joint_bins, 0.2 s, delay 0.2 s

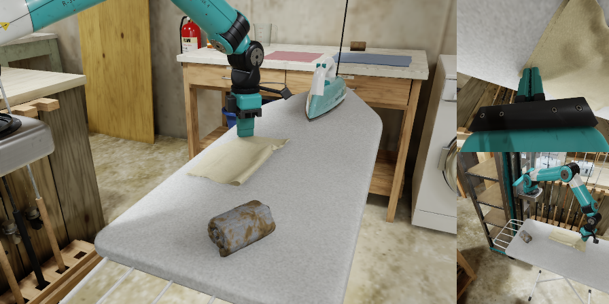R joints 24 59 78 0 42 26, 735 -328 898, 0 0 -100, -77 -64 0, 2. Torso joints 744. Camera -63 -659 1231, 82 39 -41, 42 -91 -2

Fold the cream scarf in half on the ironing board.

124 132 122 128 130 131 81 128
